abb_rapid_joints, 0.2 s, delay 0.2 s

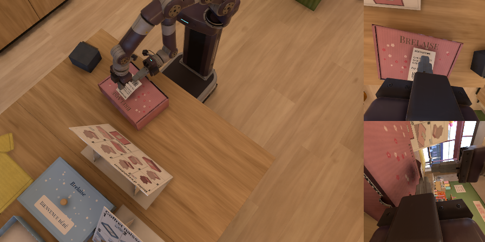R joints -52 49 63 58 62 -79 -99, 491 44 133, 98 -15 -11, 11 -1 99, 0. L joints -17 43 29 59 -2 39 11, 575 36 164, 17 -3 -98, -13 -99 1, 0. Torso joints 801. Base. Camera 923 621 1355, -31 -20 -93, -63 78 4
T_ROB_R: MoveAbsJ [-51.6,48.9,62.9,57.5,61.5,-78.7,-99.5], vmax, fine, tool0;
T_ROB_R: g_MoveTo 0.2;
T_ROB_L: MoveAbsJ [-17.2,42.8,29.4,58.9,-2.0,38.8,11.5], vmax, fine, tool0;
T_ROB_L: g_MoveTo 0.0;
Set_torso [801.3];
Set_base [0.0,0.0,0.0];

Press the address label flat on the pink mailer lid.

T_ROB_R: MoveAbsJ [-51.0,50.9,63.0,56.6,59.8,-78.4,-98.2], vmax, fine, tool0;
T_ROB_R: g_MoveTo 0.1;
T_ROB_L: MoveAbsJ [-17.2,44.6,30.0,58.3,-2.1,37.0,11.6], vmax, fine, tool0;
Set_base [0.1,0.2,0.0];
